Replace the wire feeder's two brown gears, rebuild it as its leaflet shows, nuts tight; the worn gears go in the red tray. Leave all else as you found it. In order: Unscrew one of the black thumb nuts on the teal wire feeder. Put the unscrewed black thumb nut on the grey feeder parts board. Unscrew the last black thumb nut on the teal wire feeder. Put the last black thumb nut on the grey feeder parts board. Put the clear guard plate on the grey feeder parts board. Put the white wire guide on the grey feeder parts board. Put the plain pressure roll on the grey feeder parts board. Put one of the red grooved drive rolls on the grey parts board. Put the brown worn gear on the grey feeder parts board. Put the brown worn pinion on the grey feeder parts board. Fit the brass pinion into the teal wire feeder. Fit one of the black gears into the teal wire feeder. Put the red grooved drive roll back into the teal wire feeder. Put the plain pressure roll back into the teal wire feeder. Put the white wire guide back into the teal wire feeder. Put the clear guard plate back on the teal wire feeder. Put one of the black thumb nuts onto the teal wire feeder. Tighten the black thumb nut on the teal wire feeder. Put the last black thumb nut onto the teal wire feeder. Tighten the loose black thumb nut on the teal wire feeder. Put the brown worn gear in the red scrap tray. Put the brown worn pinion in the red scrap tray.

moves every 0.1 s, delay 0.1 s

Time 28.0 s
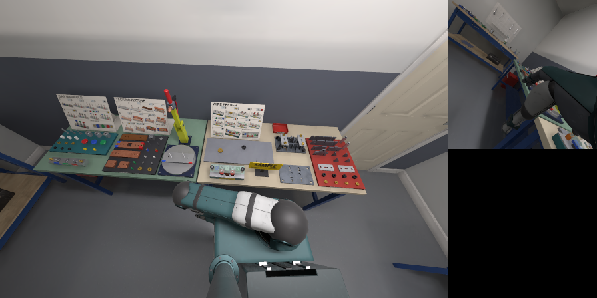C557 R474739286453588512418452531096t515488623i521606624m504606625e465642293 E498557

hold
B500500498
B500500493
B500500485
B500500478
B500500471
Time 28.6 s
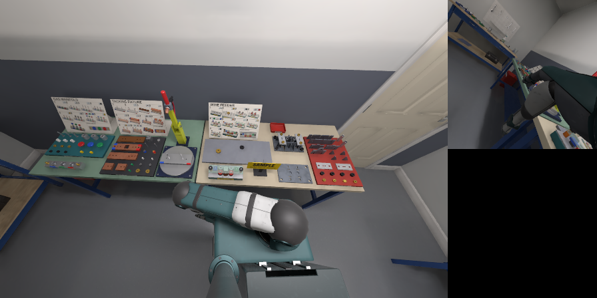C557 R474739286453588512418452531096t515488623i521606624m504606625e465642293 E498557

B500500464
B500500457
B500500451
R501500501 B500500446
B500500441
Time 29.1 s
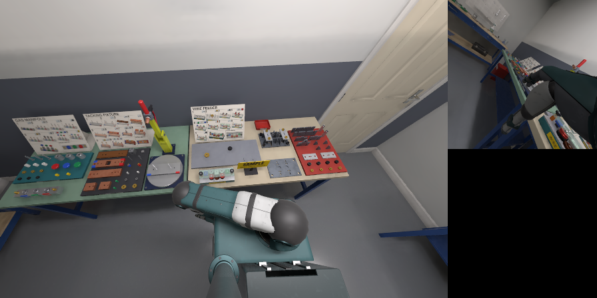C557 R474739286454588512418452531096t515488623i521606624m504606625e465642293 E498557

B500500436
B500500431
B500500427
B500500424
B500500422
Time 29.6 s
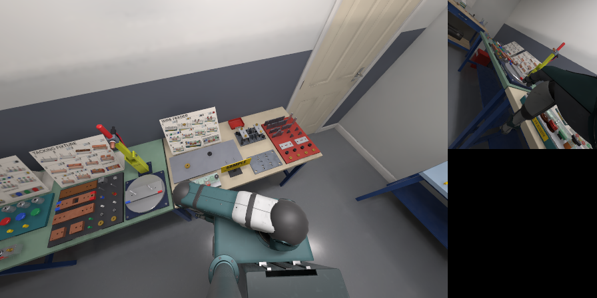C557 R474739286454588513418452532096t515488623i521606624m504606625e464642291 E498557

B500500419
B500500418
B500500417
B500500417
B500500417
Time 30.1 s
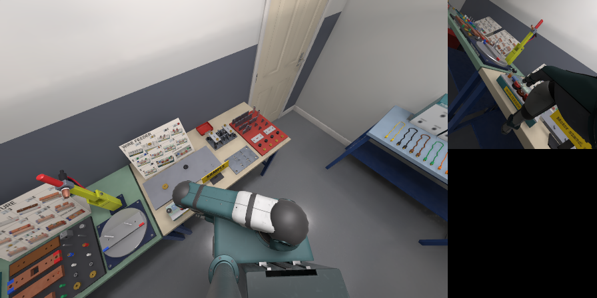C557 R474739286454588513418452532096t515488623i521606624m504606625e465642293 E498557

B500500418
B500500421
B500500423
B500500426
B500500429
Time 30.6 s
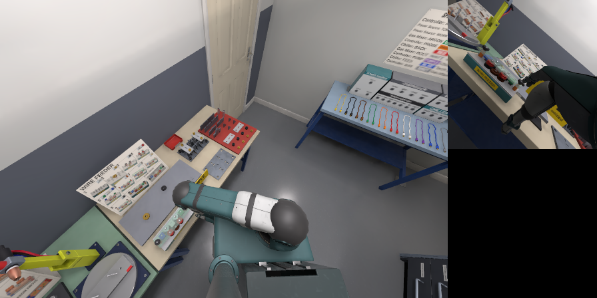C557 R474739286454588513418452532096t515488623i521606624m504606625e464642291 E498557

B500500434
B500500439
B500500444
B500500449
B500500456
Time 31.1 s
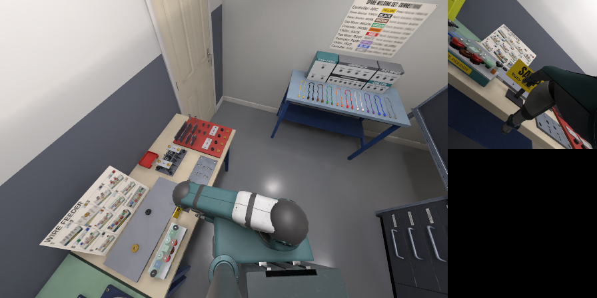C557 R474739286454588513418452532096t515488623i521606624m504606625e464642292 E498557

B500500462
B500500468
B500500475
R500500500 B500500483
R499500499 B500500490
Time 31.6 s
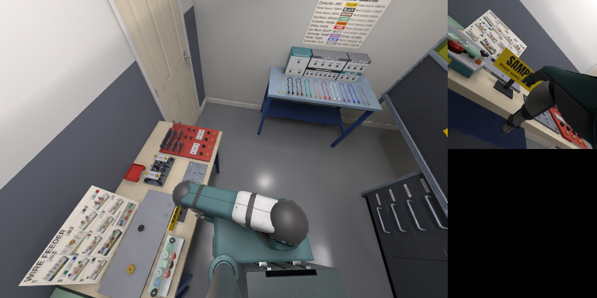C557 R474739286454588512418452532096t515488623i521606624m504606625e465642293 E498557

hold
hold
hold
B499500500
B493500500
B482500500
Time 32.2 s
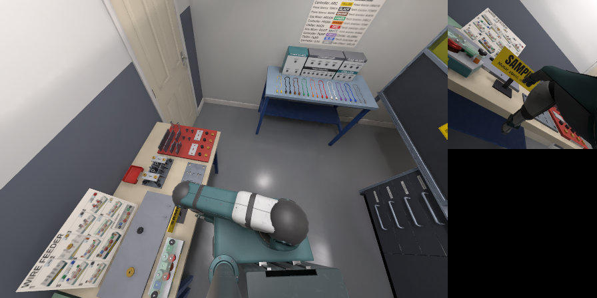C557 R474739285453588512418452531096t515488623i521606624m504606625e465642292 E498557

B471500500
B461500500
B452500500
B444500500
B439500500
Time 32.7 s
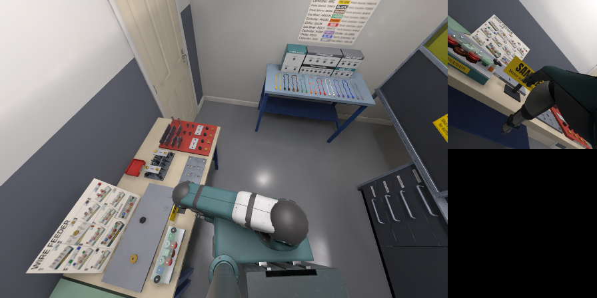C557 R474739285453588512418452531096t515488623i521606624m504606625e465642289 E498557

B437500500
B435500501
B435500501
B437500500
B442500500
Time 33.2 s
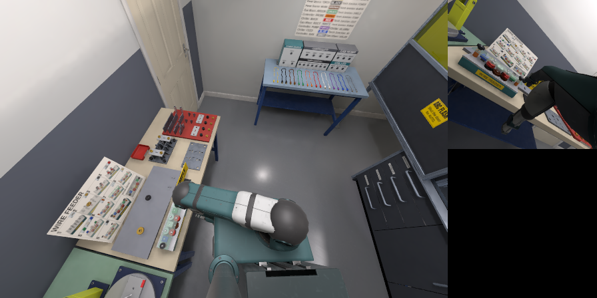C557 R474739286453588512418452531096t515488623i521606624m504606625e465642290 E498557

B448500500
B457500500
B466500500
B476500500
B487500500
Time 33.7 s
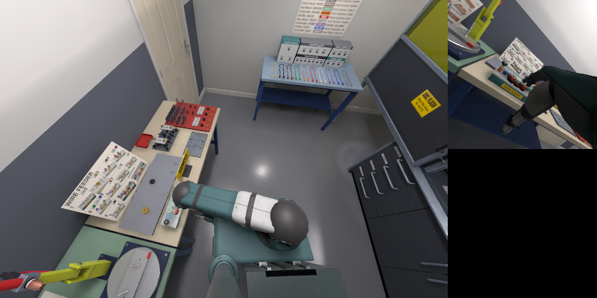C557 R474739286453588512418452531096t515488623i521606624m504606625e465642294 E498557

B497500503
B501500512
B501500525
B500500539
B500500550
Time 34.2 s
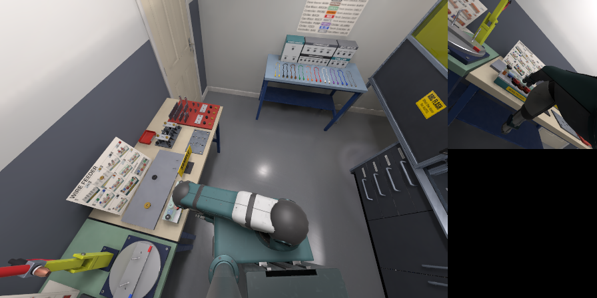C557 R474739285453588512418452531096t515488623i521606624m504606625e465642292 E498557

R500500499 B500500559
B500500566
R500500500500500500500 B500500572
B500500574
B500500574
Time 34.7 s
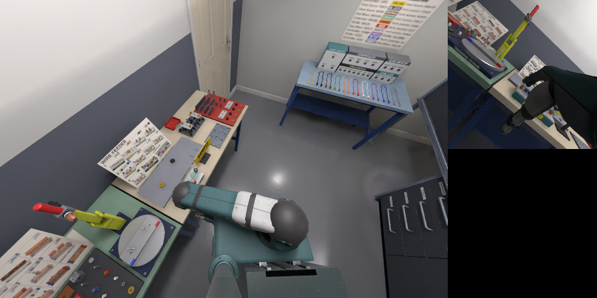C557 R474739285453588512418452531096t515488623i521606624m504606625e465642293 E498557

B500500572
B500500568
B500500561
B500500552
B500500541
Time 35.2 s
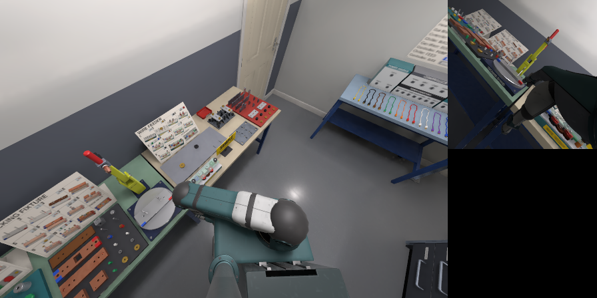C557 R474739286453588512418452531096t515488623i521606624m504606625e464642292 E498557

B500500529
B500500516
hold
hold
hold
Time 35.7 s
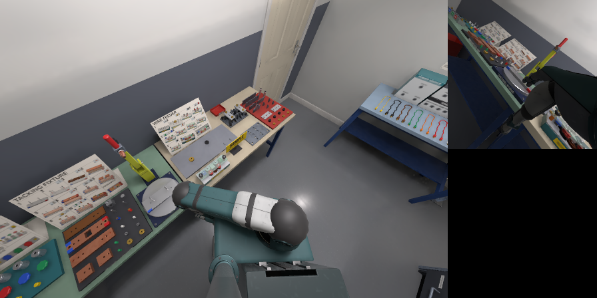C557 R474739286453588512418452531096t515488623i521606624m504606625e465642293 E498557

Rm500499500 B500500500
Ri498500500m500488501
Ri496500500m500457488
Ri495500500m501442464
Rm502457455
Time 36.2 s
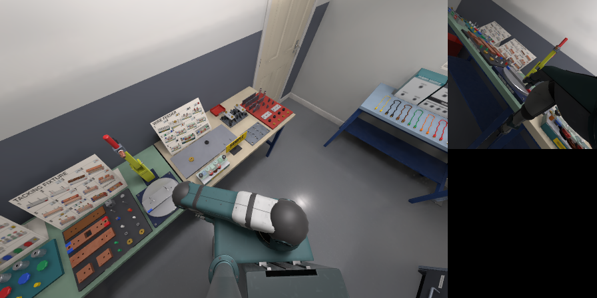C557 R474739286453588512418452531093t515488623i519605624m504588624e465642293 E498557

Ri498500500m502481466
hold
Rm500498493
Rm500500495
R500499502500501500500
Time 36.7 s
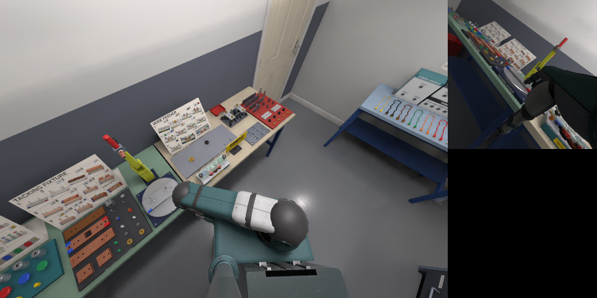C557 R474739286453588512418452531071t515488623i516605624m506543576e465642293 E498557

R499497505499503500500
R499496505498503500500
R500498503
hold
hold
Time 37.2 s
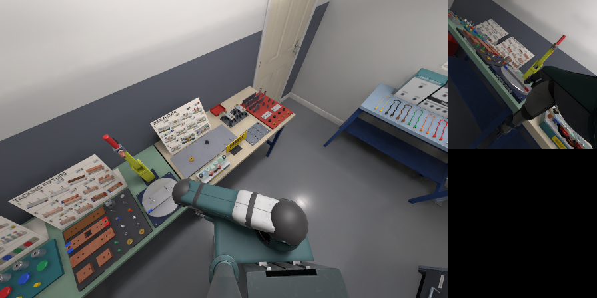C557 R473738287454588512419453535072t515488623i516605624m506544574e465641295 E498557

hold
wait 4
R495499502t500511501i500489501
R488499504t500512501
R477500507t500514501i500486501
R468500510t500512500i500487500
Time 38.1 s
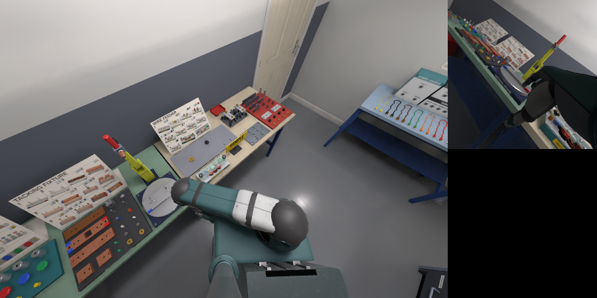C557 R468738289454588512419453535053t515500624i516593625m506544574e464637295 E498557

R465498514t500513500i500487500
R468497517499502500500t500512500i500488500
R477495521496506500500t500511500i500495500
R487493525493509500500t500503500i500495500
R496491529491512500500t500502500
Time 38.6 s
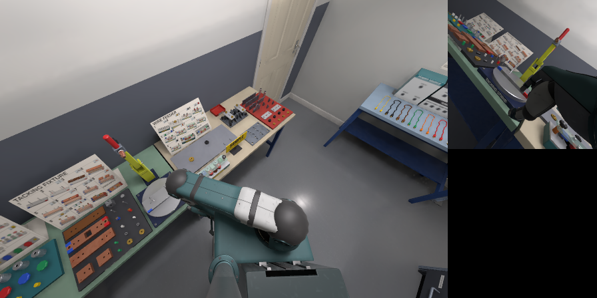C557 R453737299455588511422455544029t515516625i516578625m506544574e464624300 E498557

R502490532490514500500t500498500i500499500
R505490534490515500500t500509499i500491499m500500499
R506489535490515500500t500502500i500499500m500499500
R506489535490515500500t500510499i500491499m500500499
R506491535490515500500t500498500i500504500m500500501
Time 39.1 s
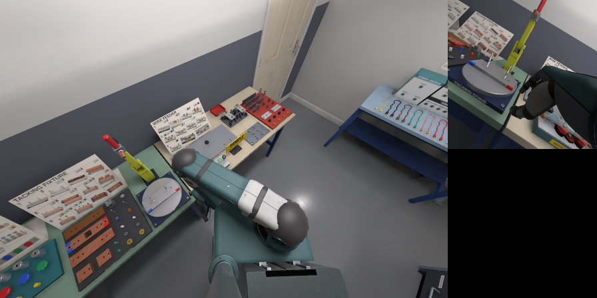C557 R455731317456590505438466571022t515521624i516572625m506543574e471612314 E498557

R506493536490515500500
R506494536490514500500
R506496535490514500500
R507498535490514500500
R507500535490514500500
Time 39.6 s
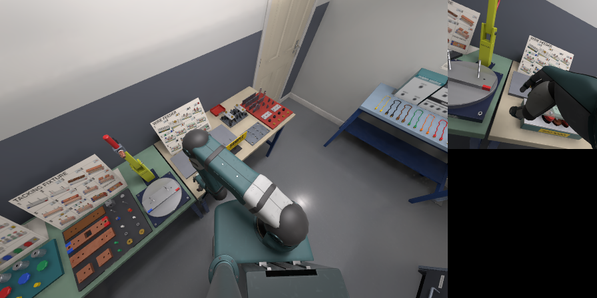C557 R458729336457590499461482590026t515519624i516576625m506544574e481601325 E498557

R506501535490513500500
R506501535491513499500
R507501533491512499500
R506500525493509500500
R504500517496506500500
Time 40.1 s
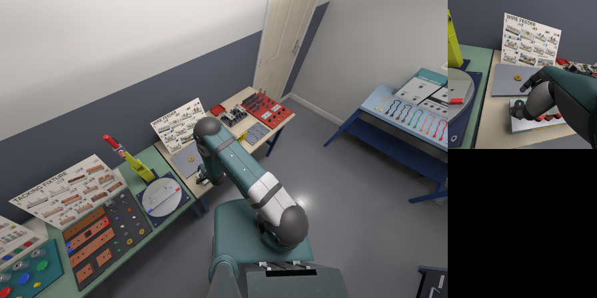C557 R460729351456590494482498598026t515519624i516576625m506544574e488597330 E498557

R503500509498503500500
hold
R501500501
Rt500501500
Rt500508499i500494499m500500499
Rt500502500i500498500m500500499
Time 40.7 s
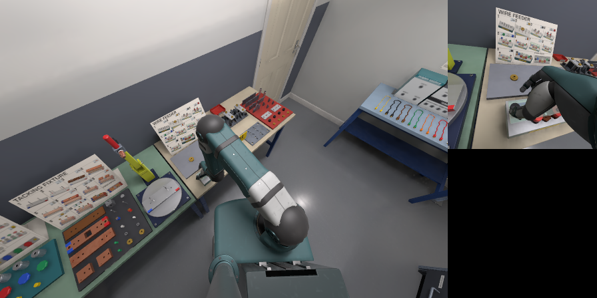C557 R461729355456589493486500599025t515519624i516575625m506544574e490595332 E498557

Rt501509499i501491499m500500499
Rt500498501i500502501m500500501
Rt500497501i499502501m500500501
hold
hold
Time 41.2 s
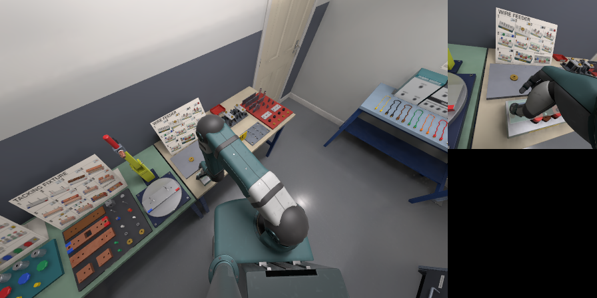C557 R461729355456589493486500599022t515521625i515573626m506544574e490596332 E498557

hold
hold
R500499500e501499499
hold
hold
hold
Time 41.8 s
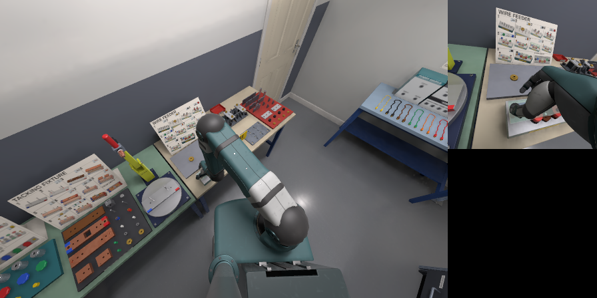C557 R461728355456589493486500599022t515521625i515573626m506544574e490594331 E498557

Re503500496
Re503500496
Re503500496
Re503499496
Re503499496
Re503499496
Re503499496
Re503499496
Re503499496
Re503499496
Re503499496
Re503499496
Re503499496
Re503499496
Re503499496
Re503499496
Re503499496
Re503499496
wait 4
R500499500e501499499
Re502499499
hold
hold
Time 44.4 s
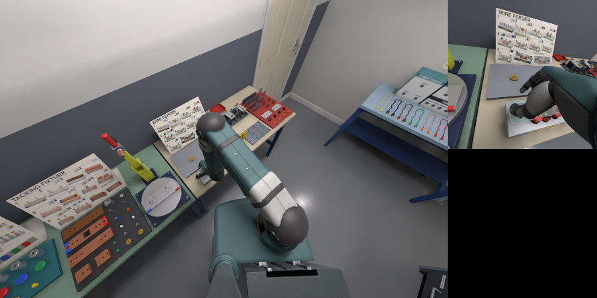C557 R461726355456589493486500599022t515521625i515573626m506544574e491592331 E498557

Re503500497
Re503500496
Re503500496
Re503500496
Re503500496
Re503500496
Re503500496
Re503500496
Re503500496
Re503500496
Re503500496
Re503500496
Re503500496
Re503500496
Re503500496
Re503500496
Re503500496
Re503500496
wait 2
R500504500
R500509500
R501515500
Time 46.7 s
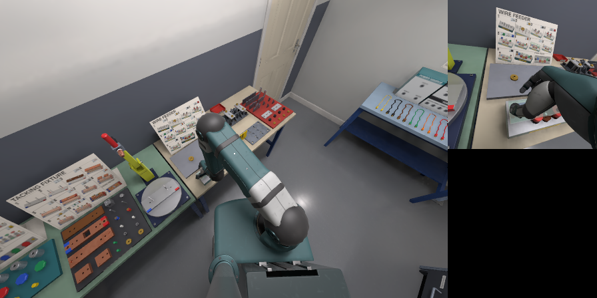C557 R461728355456589493485500599022t515521625i515573626m506543574e490594331 E498557

R501520500
R501520500
R501517501
R501514500
R501510500
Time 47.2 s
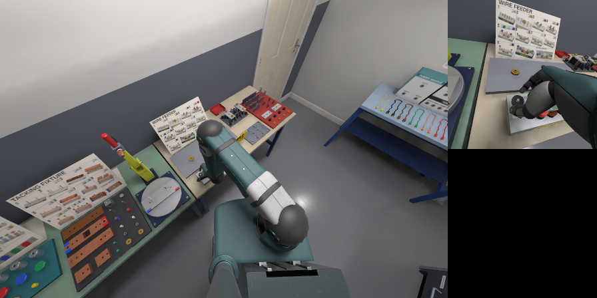C557 R461738355456589494486500599022t515521625i515573626m506544574e489604333 E498557

R501505500
R500501501
hold
Rt500506500i500494500
hold
Rt500506500i500494500
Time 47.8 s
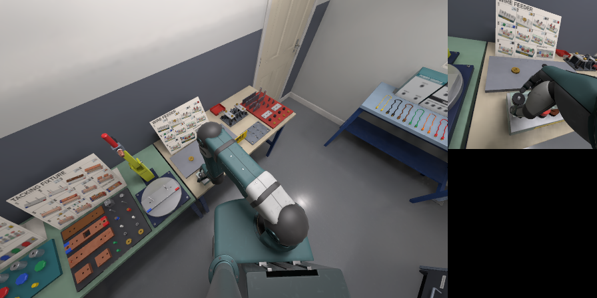C557 R461739355456589494486500599018t515523625i515571626m506543574e489606333 E498557

Rt500501500i500494500
Ri500494500
Rt500510498i501491498
Rt502528491i504476491m500500497
Rt504543481i507463481
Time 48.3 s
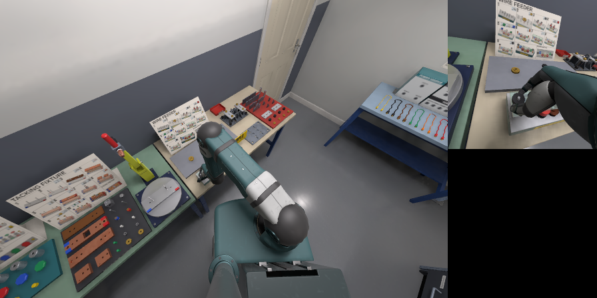C557 R461739355456589494486500599014t515525625i515565626m506544574e489605333 E498557

R500500500500497497500t505546477i508459477m500500497
R499499500501493493500t506546477i509458476m500500497
R498499500502489490500m500500497
R498499500503488489500m500500497
R498499500503488490500t505545477m500500497
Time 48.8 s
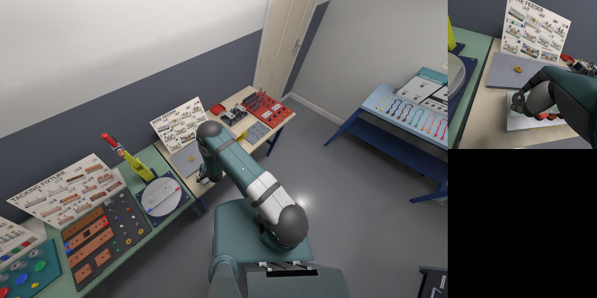C557 R461739355469595491472500596011t517527625i515564625m506544569e489602333 E498557

R498499500503488491500
R498499500504488491500m500500497
R498499500504488492500
R498499500504488492500t504545477m500500497
R498499500504488493500
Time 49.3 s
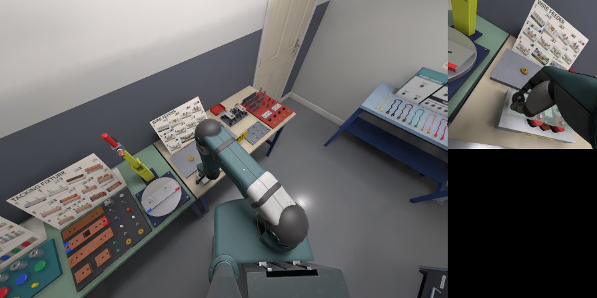C557 R461739355486599493453500588011t517528625i515564625m507544565e488600331 E498557

R498499499504489493500
R499500499504489493500i509458476m500501499
R499500499505488494500
R499500499505488494500
R499500500504491495500
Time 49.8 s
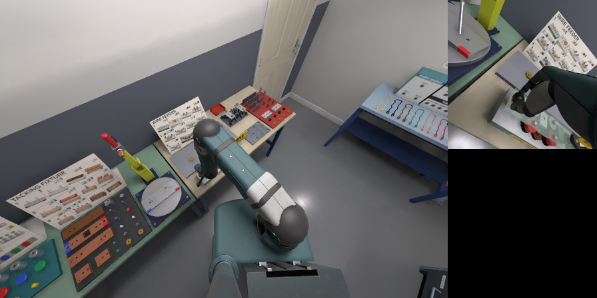C557 R460739354499600500435500576012t517528624i515564625m507545563e487599330 E498557

R500500500502496498500
hold
hold
R500499499503495498500
R499498499505490495500
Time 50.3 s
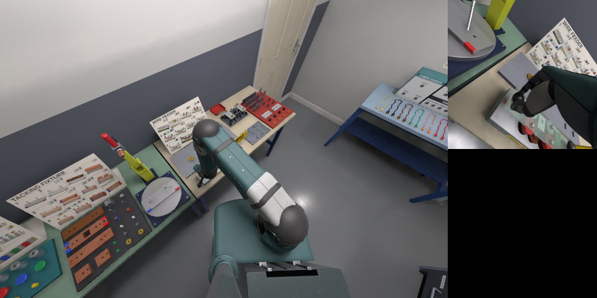C557 R460739354503600503430500571012t517528624i515564625m507545563e487599330 E498557

R499499499506488494500
R500499498506489495500
R500499498507489496500
R500499498507488496500t503544477i509458475
R500499498507488495500
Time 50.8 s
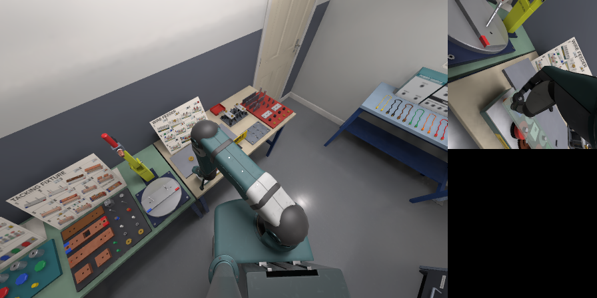C557 R460739354510598516416500554012t517528624i515565626m507545563e486599328 E498557

R500499498508489496500
R500499498509489497500
R500499499509489496500
R500499499509488496500
R501500498509489497500
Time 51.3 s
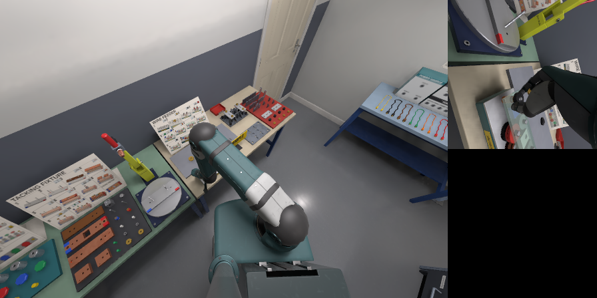C557 R460739354513593534406500535012t515528624i515565625m507545563e484600328 E498557

R501499499506494498500
hold
hold
Rt502535486i506466484
Rt501512497i502487497
Rt500499500i500501500
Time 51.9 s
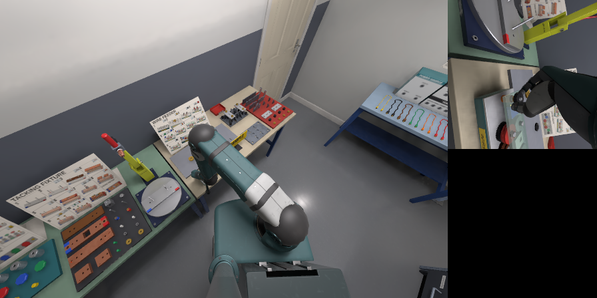C557 R460739354512590541404500527012t515528624i515565625m507545563e483602327 E498557

Rt500497500i500503500
Rt500496499i500505499
Rt500485499i500515499m500499505
Rt500487500m500498507
Rt500492500i500507500m500498508
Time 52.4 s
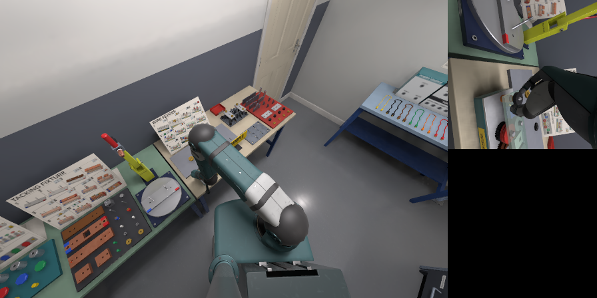C557 R460739354512590541404500527023t515521624i516573625m507544564e483601327 E498557

Rt500499500m500500506
Rm500501504
Rt500501500
R501500500498503502500
R501500499495508504500m500500501
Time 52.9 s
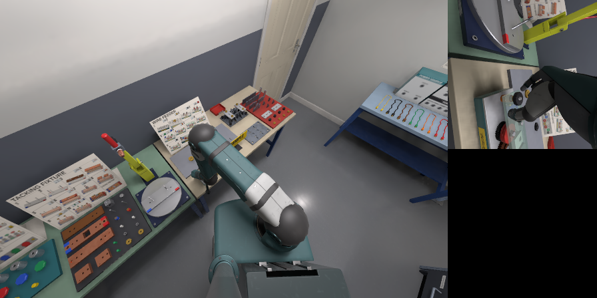C557 R460739354512590541404500527033t515513624i516580625m507544573e483601327 E498557

R502500499492511505500
R503499499491512505500
R503499499491512505500
R503500500491513505500
R503500500491514506500
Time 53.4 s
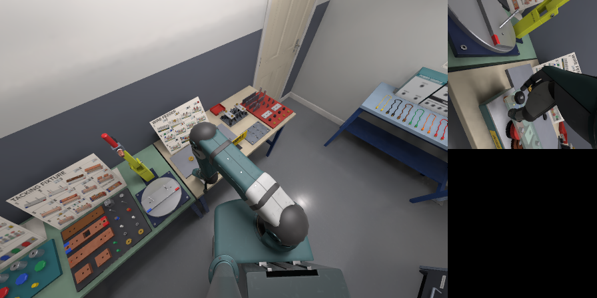C557 R461739352510596526411497546033t515514624i516580625m507544574e485600328 E498557

R503499500491514506500
R503499499491514505500
R503500499491514505500
R503500499492513505500
R503500497493510504500
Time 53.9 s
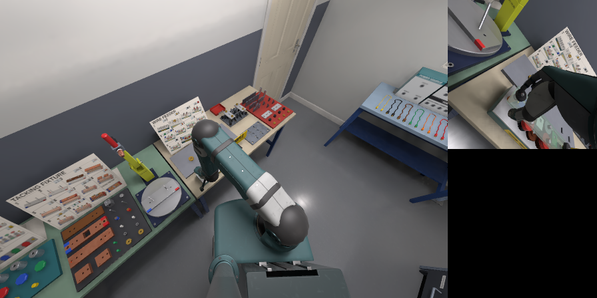C557 R463739351503600505428498570033t515514624i516581625m507544574e487598329 E498557

R500501488496504502500i499497500
R499501480499498501500i499495500
R505500478500497500500i500493500
R513500482i500491500
R517500495500502499500i500491500
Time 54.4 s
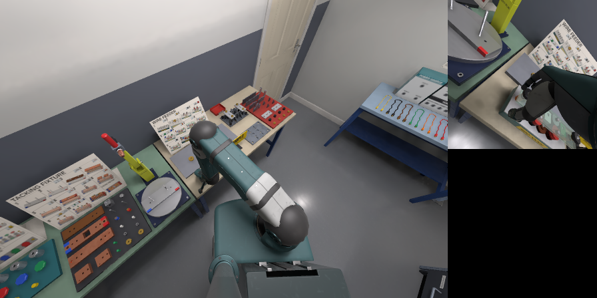C557 R463739345499600500431499573035t515514624i515584625m507544574e485598328 E498557

R516500510500504500500i500499500
R512500520500506500500i500502500
R508500526500506500500i499507500
R497501526i499512500
R487501520i499513501
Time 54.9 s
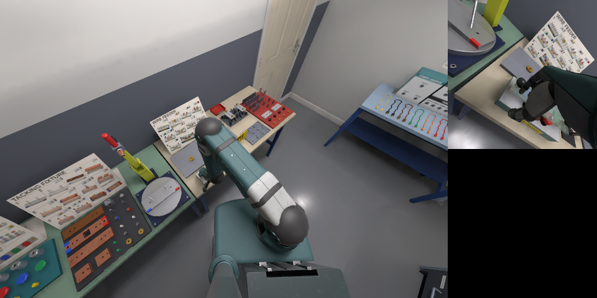C557 R470739350500600500437500578028t515514624i516570625m507544574e489598332 E498557

R483500504500497499500i500508500
R485499489500495499500i500500501
R489499480500495500500i500497500
R494500476500495500500i500495500
R504500477500497500500i501492500
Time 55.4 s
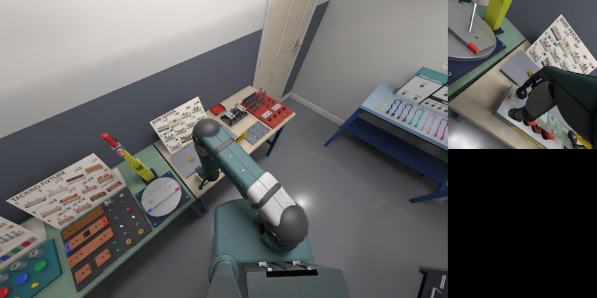C557 R463739350500600500433500574036t515514624i514586626m507544574e486598329 E498557

R513500481i501490500
R516500495500502500500i501490499
R515500511500505500500i500497499
R513500520500506500500i500502500
R508500526500506500500i498508501
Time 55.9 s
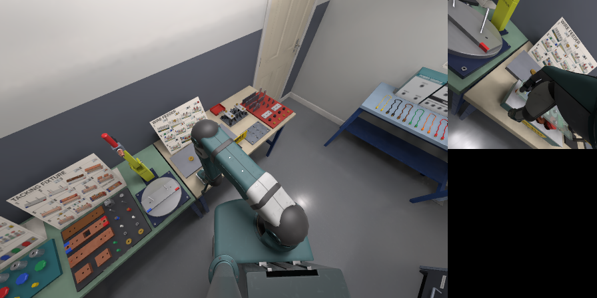C557 R468739345500600500433500575029t515514624i517572624m507544574e486598330 E498557

R497501526i498512501
R487501520i498514501
R483501504500497500500i499511501
R485499491500495500500i500501500
R492499491500497500500i501497500
